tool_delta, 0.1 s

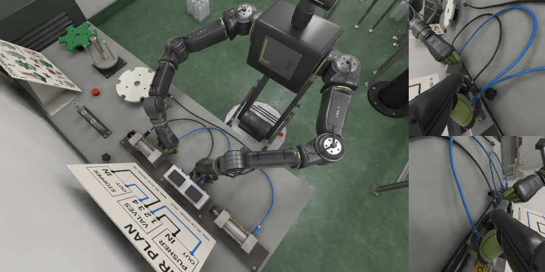R -199 846 290, -41 80 -43, 84 15 -52, 5, tips 23 32 107, 18 59 110, 7 45 63, -10 43 56, -22 42 51. L -23 825 167, -15 87 -46, 74 -21 -64, 3, tips 18 -33 106, 18 -58 108, 7 -45 63, -10 -43 56, -22 -42 51. Base. Camera 885, -3 92 39, 100 3 0

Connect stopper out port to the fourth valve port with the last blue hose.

R502500500500500500510t498492500i499510498m500499503r500500502l500499501 L500500500500500500497t500489495i502511493m500500500r500499499l500500500
